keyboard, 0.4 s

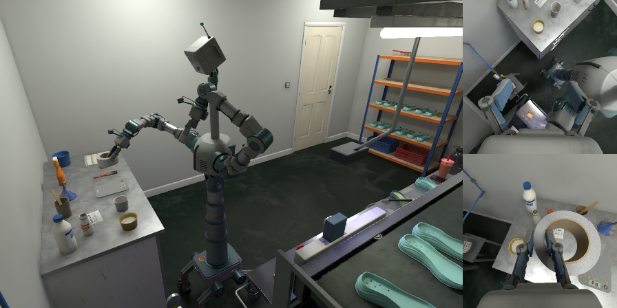R -700 674 1382, -48 64 -60, -77 1 64, 21. L -202 443 1188, -43 90 8, 23 3 97, 96. Base. Camera 1972, 0 43 90, 100 0 0

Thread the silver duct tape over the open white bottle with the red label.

R> a1 w1 x21 L> a1 w1
